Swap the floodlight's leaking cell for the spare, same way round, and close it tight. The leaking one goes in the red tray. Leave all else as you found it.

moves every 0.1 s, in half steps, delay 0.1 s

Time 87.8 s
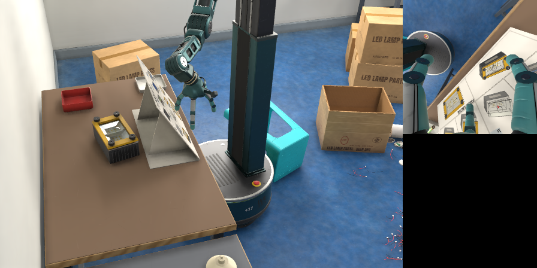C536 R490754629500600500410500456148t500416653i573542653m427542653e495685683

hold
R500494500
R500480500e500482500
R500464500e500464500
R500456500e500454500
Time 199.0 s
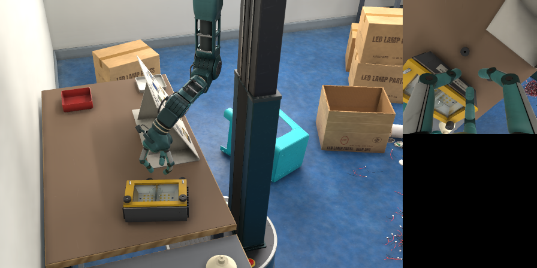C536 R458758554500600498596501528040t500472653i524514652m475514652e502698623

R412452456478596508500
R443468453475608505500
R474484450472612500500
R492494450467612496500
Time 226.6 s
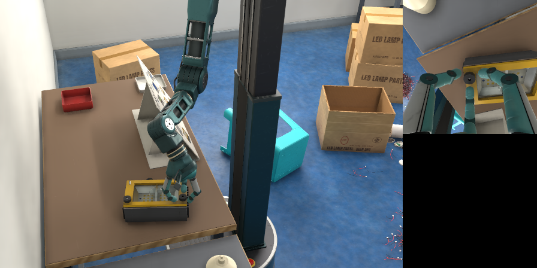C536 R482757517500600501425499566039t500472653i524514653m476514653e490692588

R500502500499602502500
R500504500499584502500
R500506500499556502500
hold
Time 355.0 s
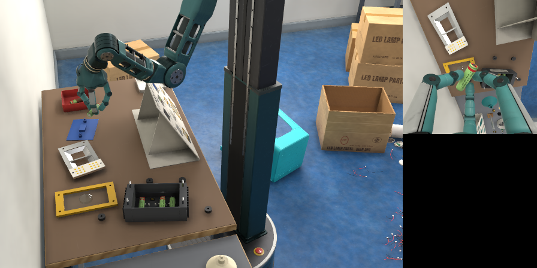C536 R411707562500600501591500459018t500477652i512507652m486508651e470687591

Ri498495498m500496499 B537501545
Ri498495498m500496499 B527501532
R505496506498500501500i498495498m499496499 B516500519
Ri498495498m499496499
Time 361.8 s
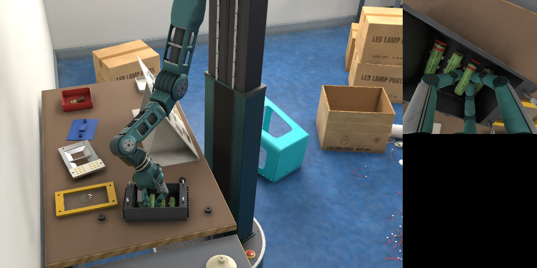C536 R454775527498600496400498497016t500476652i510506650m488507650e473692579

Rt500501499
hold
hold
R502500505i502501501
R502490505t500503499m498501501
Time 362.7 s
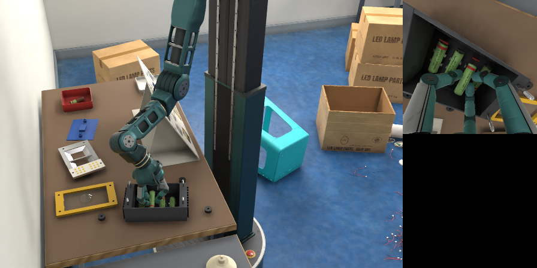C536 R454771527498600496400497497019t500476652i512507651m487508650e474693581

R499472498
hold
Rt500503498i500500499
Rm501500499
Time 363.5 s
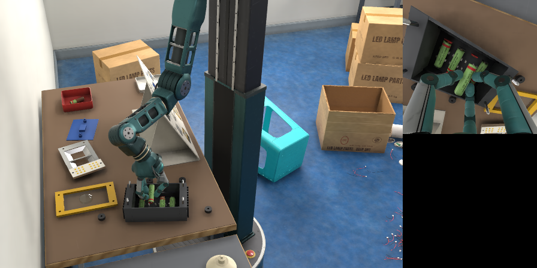C536 R454765527498600496400498497019t500476651i512507650m486508649e475693582

R500516496504502500500t500505499i494497497m505497498
R499522494504502500500t500500501i506504501m496502501
R499522492504502500500t500500501
R499516494
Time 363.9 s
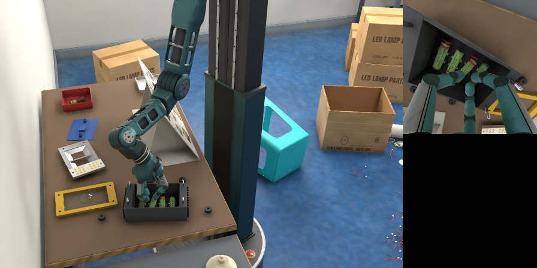C536 R454767526497600498400497498016t500479651i511506650m487508650e474693580

hold
hold
hold
hold
R501500502504506500500t500498500i502501500m498501500
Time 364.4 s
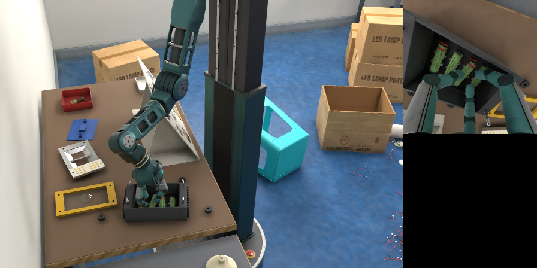C536 R454769526497600500400497498028t500478652i519511652m481511652e473692578

R503500501509512500500
R504500500512514501500
R504502500512514501500
R503502501510514502500
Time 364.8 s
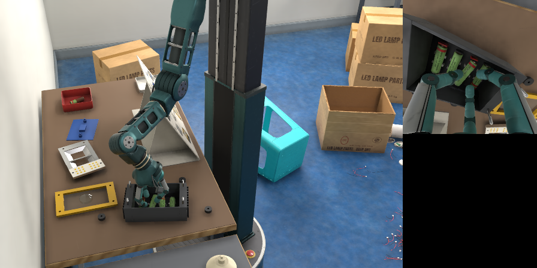C536 R455770526497600505400497504031t500476652i521512652m479512652e473691577

R502500499510514502500
R504500500510514502500
R504500500510514502500
R503506501507512501500
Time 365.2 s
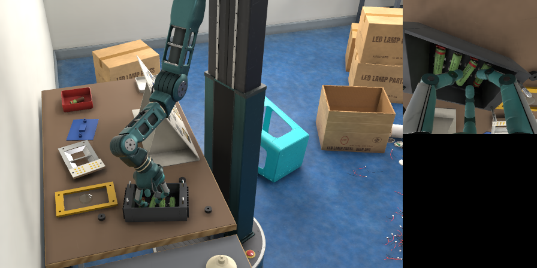C536 R455770526496599513401495514032t500476652i521512652m479512652e472691575

R501510502505508502500
R501512502503504501500
R499512503
R499514503
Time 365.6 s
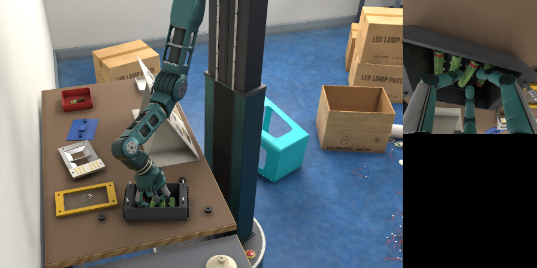C536 R456772527496598518402493520032t500476652i521512652m479512652e472690573

R499514503
R501508502500500500500
R501504502
Rt500499501
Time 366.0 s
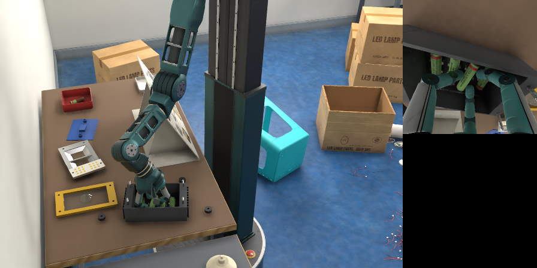C536 R455774527496598517402493520031t500477652i520512652m479512652e472689573

Ri501500501
Rt500498502
Rt500498501i499499501m502499500
Ri496498500m504498500
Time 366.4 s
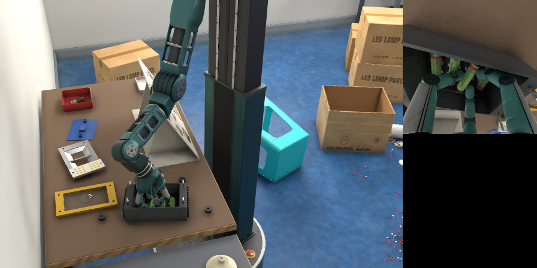C536 R456774527496598517402493520030t500478652i520512652m479512652e472689573

Ri496497500
Ri495497499m504498500
Ri500500499m504498500
Rm504498500
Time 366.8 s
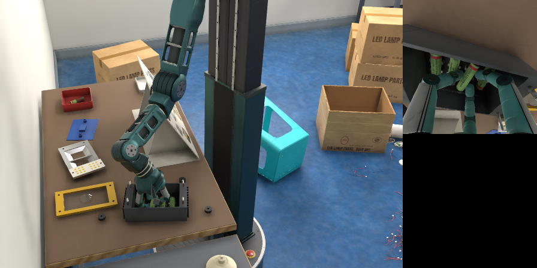C536 R455774527496598517402493520026t500477652i518510653m483510652e471689573

Rm504498500
Rt500502499i495497498m503498498
Rt500506498i491495497m507496496
hold
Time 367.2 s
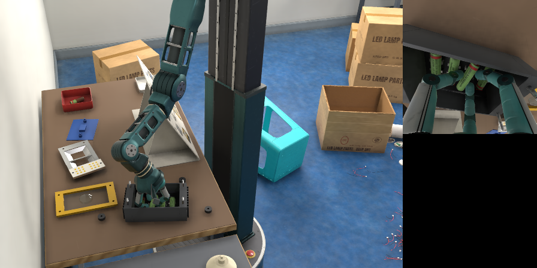C536 R455774527496598517402493520024t500477652i518511652m485508653e471689573

Rm505497497
hold
R503496503
R503492503
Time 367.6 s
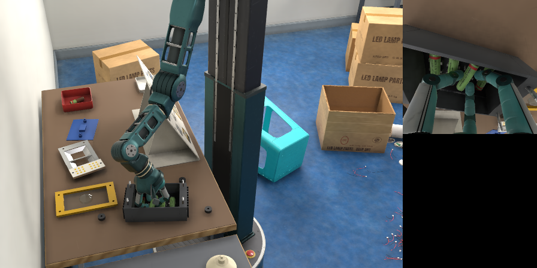C536 R455774527496598517402493521021t500477652i517510652m487507651e471689573

R503486501
R503484501
R499484498497494499500
R497488499493490499500
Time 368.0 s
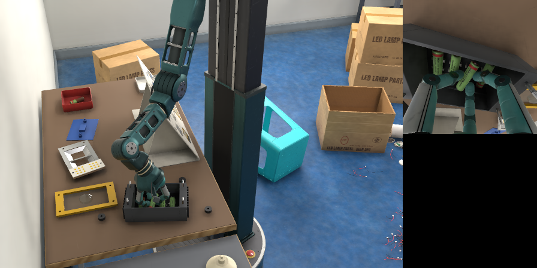C536 R456772527496598517402493520018t500477652i513508651m487507651e472690574

R497494499490488498500
R498498501490486498500
R498498501490486498500
R498496501490486498500
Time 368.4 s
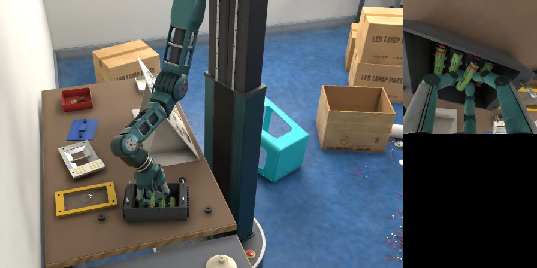C536 R455770527497599511401495512018t500477652i513507651m487507651e473691576

R498496501490486498500
R497498499491486500500
R498498501491486500500
R498498501491486500500
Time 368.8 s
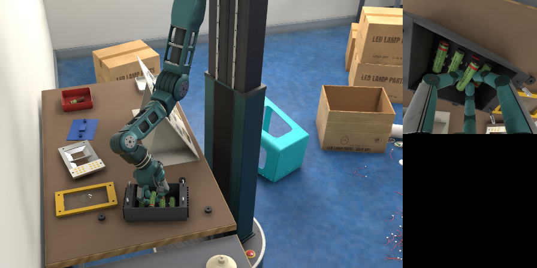C536 R455770527497600504400497502018t500477652i513507651m487507651e473692578

hold
hold
hold
R497504499496498500500
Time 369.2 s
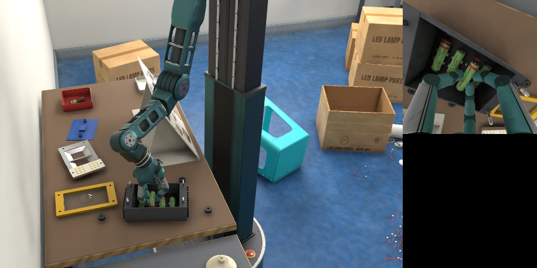C536 R455769527497600500400497496018t500477652i513507651m487507651e474692579

R497508499491498500500
R498512501491498500500
R498516501
R498518501497500499500
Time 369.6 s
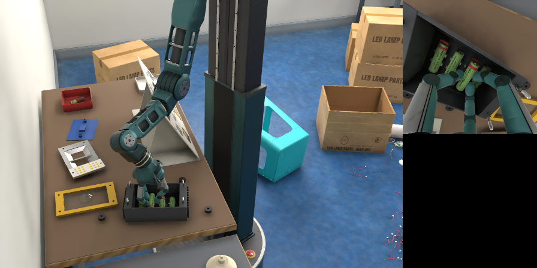C536 R454771527497600494400497495018t500477652i513507651m487507651e474693580

R499518498
R500516500
R500512500
R500508500
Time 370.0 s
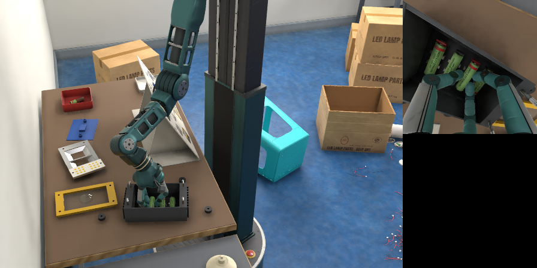C536 R454775526498600494400497495017t500477652i513507651m488507650e473692580

hold
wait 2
Rt500504498i499500499m500500501
Rt500502499i504502501m495503502
Rt500501500i507504502m492505503
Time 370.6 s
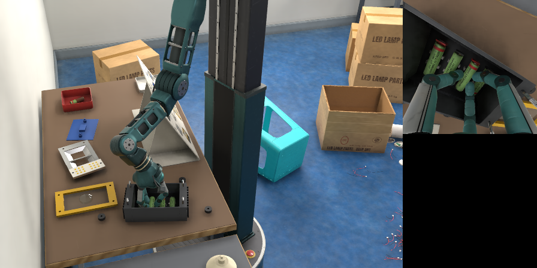C536 R454775526497600494400497495017t500477652i513507650m489506649e473692579

Rt500501500i507504502m491505503
Ri507504502m490506504
Ri502501501m489506505
Rm488507505
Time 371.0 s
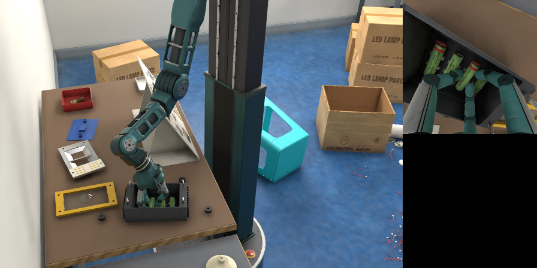C536 R454775526497600494400497495024t500477653i519511652m487508649e473692579

Rm487508506
Rm485509506
R500498504m484509507
R500488504m484510507
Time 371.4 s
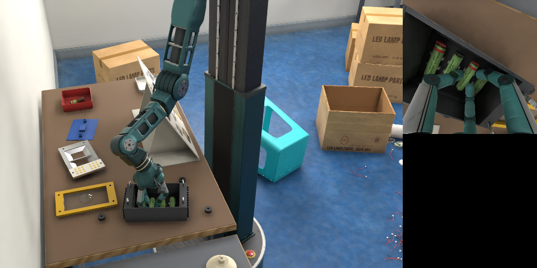C536 R454775526497600494400497495026t500477652i520511653m485509650e473692579

R500476504502500499500m486508505
R497466503504500500500
R498458501506500499500m496502500
R500458500507500501500m501500499
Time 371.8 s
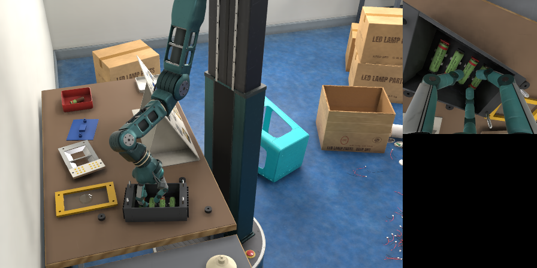C536 R454769527498600496400497495037t500477652i520511653m470517656e474693580

R500472500504500500500m508496497
Rm509495497
Rm508495498
hold
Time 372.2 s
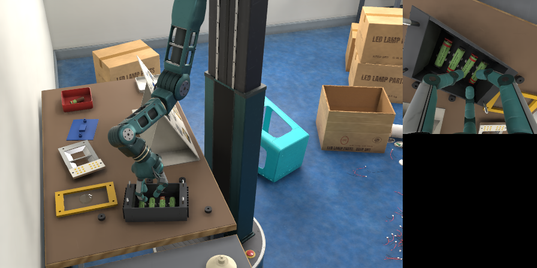C536 R454764527498600499400498495031t500477652i520511653m477513653e474693580

R499496498t500497500i503502500m500500499
R500480500493500503500t500491500i508504500m493504500
R501460502487500506500
R501446506484502507500
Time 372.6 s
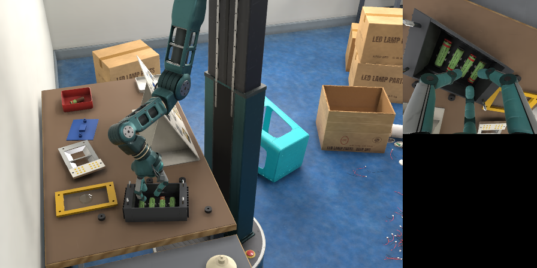C536 R454762526496600495400496495040t500471652i524514653m476514653e475693581

R494442511484508507500t500498500
R473450543488532503500
R448462575495560498500
R431476601503578492500
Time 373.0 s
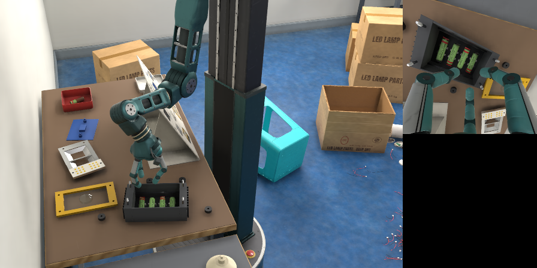C536 R450750532491599487401493511047t500468652i527516653m473516653e480696590

R424482610510586487500
R422484611511590484500
R422484611511590484500
R420484612506590489500
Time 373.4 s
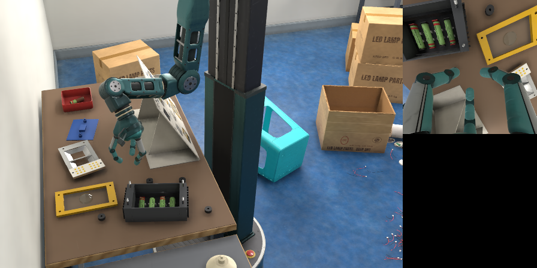C536 R435746555496600496425499566047t500468652i527516653m473516653e482697599

R421484614504590494500
R422484615502590499500
R421484614503590501500
R421484614503590501500
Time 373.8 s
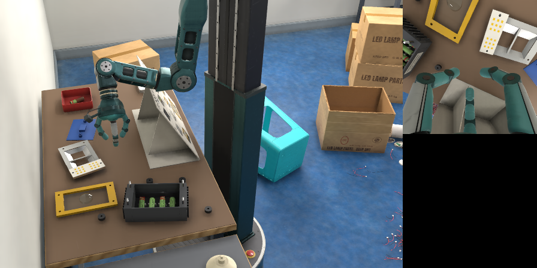C536 R419743579499600498480501598047t500468652i527516653m473516653e481697603

R421486614502592499500
R421490614502590499500
R419498614503590501500
R421518614503588501500
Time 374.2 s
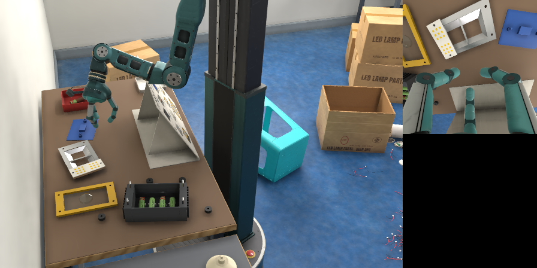C536 R403740602500600499544501590047t500468652i527516653m473516653e475697607

R426538609503586501500
R430560603503580501500
R435576595503576501500
R439582588503570501500
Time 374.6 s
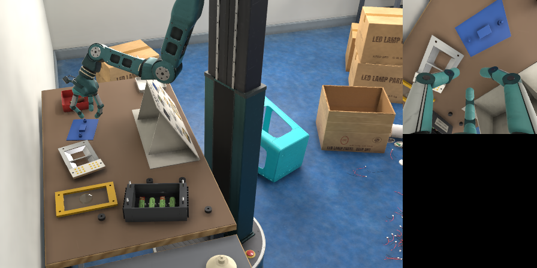C536 R388749624500600499587500550047t500468652i527516653m473516653e467694612

R441580583503566501500
R454566569503552503500
R467546549503538503500
R483524525503520501500
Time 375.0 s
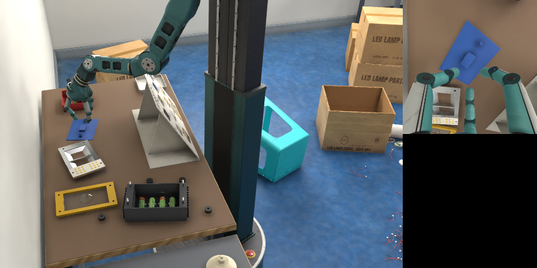C536 R378764640501600499600500509047t500468652i527516653m472516653e455689618

hold
hold
hold
R499530498501500502500
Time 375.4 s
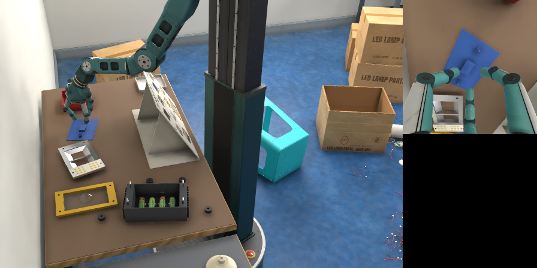C536 R376766642500600500600500504047t500468652i527516653m472516653e452687620

R497556499
R500560500
R498542501
R500524500
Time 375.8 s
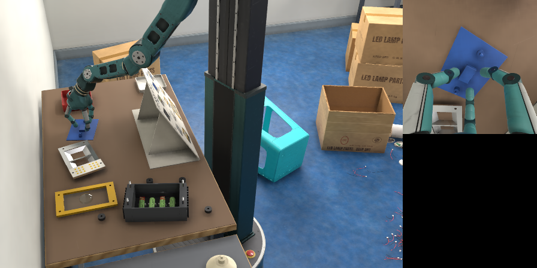C536 R376776642500600500600500503047t500468652i527516653m472516653e447684621

hold
hold
hold
Rt500503500i498499500m503499500
Rt500505500i496497500m505497500
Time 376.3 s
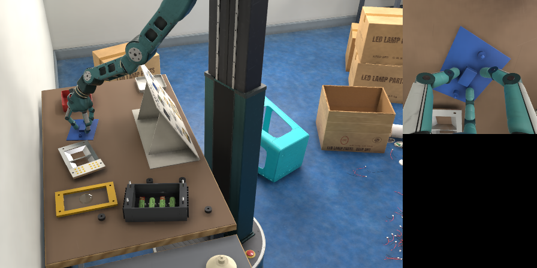C536 R376777642500600500600500503046t500468652i527516653m473516653e444682623

Rt500505500
Rt500505500i496497500m505497500
Rt500505500i496497500m504497500
Rt500501500i496497500m504497500
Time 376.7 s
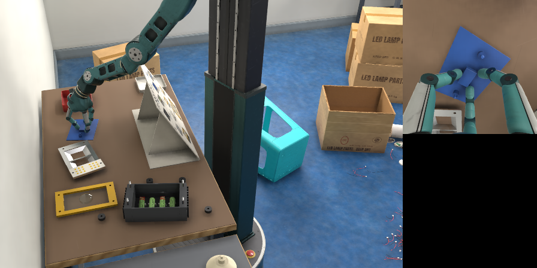C536 R376777642500600500600500503035t500474653i523513652m478513653e444682623

Rt500499500i496497500m501500500
Rt500504499i497498499m504498499
Rt500508497i493496497m507496497
Rt500510496i491495495m510494495
Ri492495496
Rm508495496
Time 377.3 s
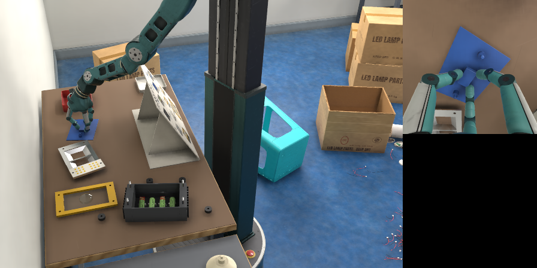C536 R376777642500600500600500504030t500475652i520511652m480511652e444682623

R502496499m507495497
R502490499m507495497
R500478500
R500470500
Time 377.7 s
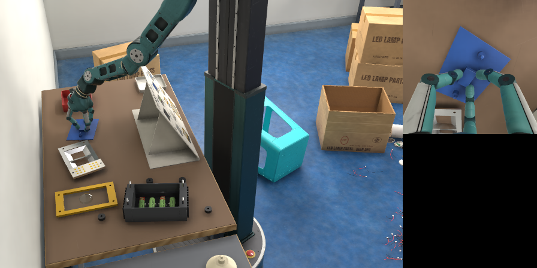C536 R376777642499600500600501504029t500475652i519511652m481511651e445683622

R500478500t500509497i494495497m506495497
Ri494495497m506495497
R500498500i494495497m506495497
Ri494495497m506495497
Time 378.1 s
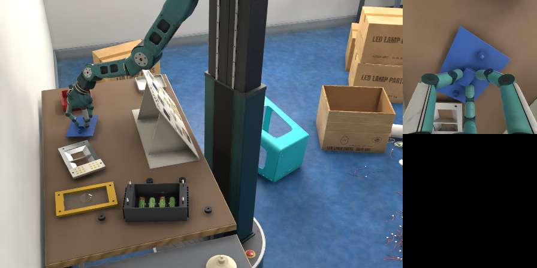C536 R376773642500600500600500503029t500475652i519511651m481511651e449685621

Ri495495498m505495498
R501496497i495495498m505494498
R507476490500496500500i495495498m505494498
R514452478500492500500i495494497m505494497
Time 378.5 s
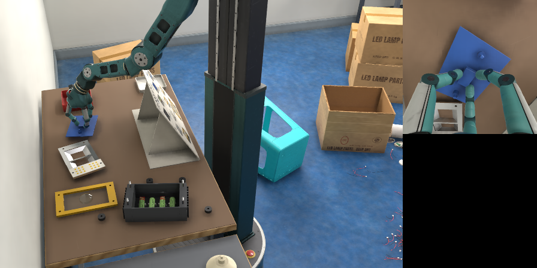C536 R376772642500600500600500503029t500475652i519511652m481511652e449685621

R526428465500488500500i495494497m505494497
R534412454500484500500i495494497m505494497
R544412441500478500500i496494498m505494498
R553424431499474498500i496494498m504494498
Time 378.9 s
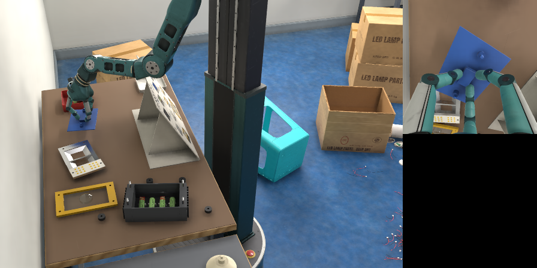C536 R380759635499600500599501512029t500475653i519511651m482511652e460692615

R560450419499470498500i496494498m504494498
R563472411499466498500i496494498m504494497
R568490406499464498500i496494498m504493497
R569500404499462498500i497494498m504493497
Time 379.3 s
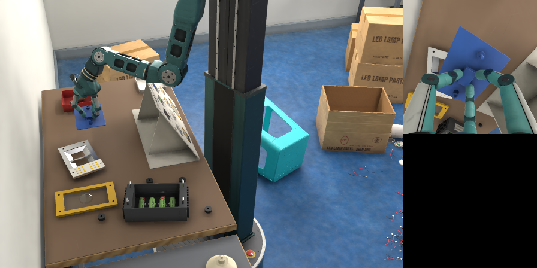C536 R392747619499600501595501532029t500475653i519511652m482511652e474696609

R569508404497462499500i497494498m504493498
R569508404497464499500i497494498m503493498
R570508406497464499500i497494498m503493498
R570508406499464498500i497494497m503493497
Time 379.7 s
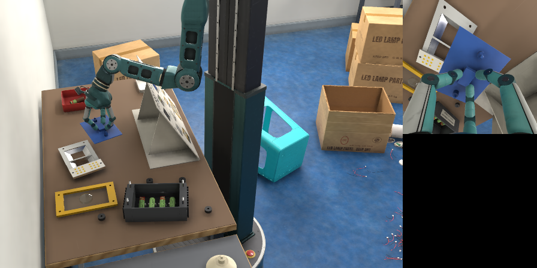C536 R407747599499600500583501556029t500475653i519511652m482511652e487698605

R568508407497464499500i497494497m503493497
R567506405497464499500i497494498m503493498
R567506405497464499500i498494499m503493498
R567506405497464499500i498494499m503493498
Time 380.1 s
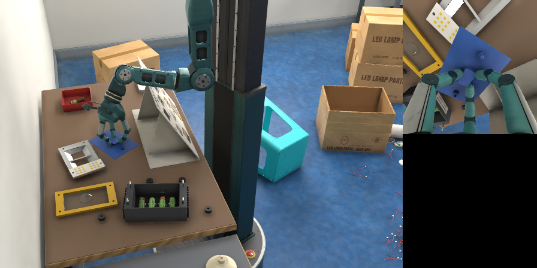C536 R421749579499600500565500576029t500475653i519511651m482511651e498698606

R570508406497464499500i498493498m503493497
R568508406497464499500i497493498m503493498
R567508405497464499500i497493498m503493498
R568508402497464499500i498493498m503493498
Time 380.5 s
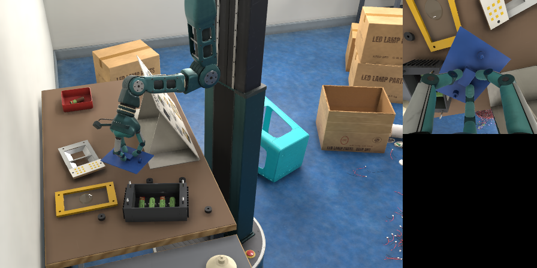C536 R436750560499600500543500590029t500475653i519511652m482511651e500697610

R569506404497464499500i498493498m503493498
R569506404497464499500i498493498m503493498
R567506405497464499500i498493498m503493498
R564506408497466499500i498493498m503493498
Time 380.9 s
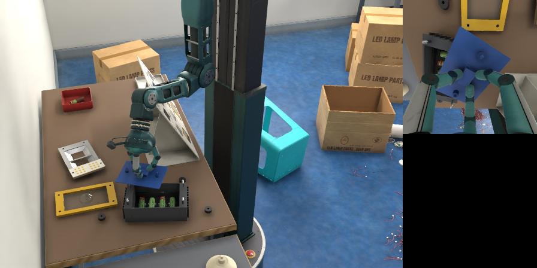C536 R450752540499600499518501598029t500475653i519511652m481511652e494698609

R552506425497472499500t500510496i498493498m503493498
R538504444497480499500i498493498m503493498
R519502470i498493498m503493498
Ri498493498m503493498
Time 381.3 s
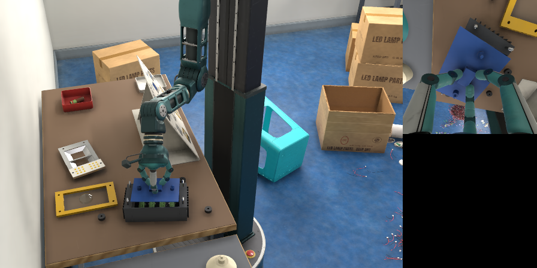C536 R461753524499600499498501600029t500475652i519511652m481511652e490698602

R500500500499500498500i498493498m503493498
Ri498493498m503493498
R499500503i498493498m503493497
R492500517i498494498m503493497
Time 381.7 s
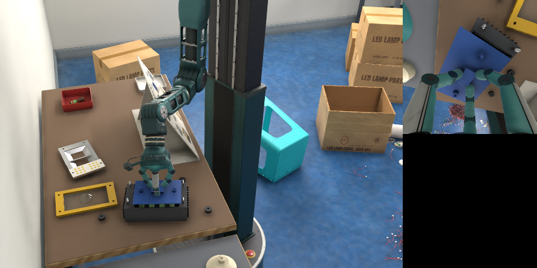C536 R462753523500600498496502600029t500475652i519511652m481511652e489698601

R487504530499500498500i498493498m503493498
R489522529i498493498m503493498
R495536518i498493498m503493498
R499538507i498493498m503493498
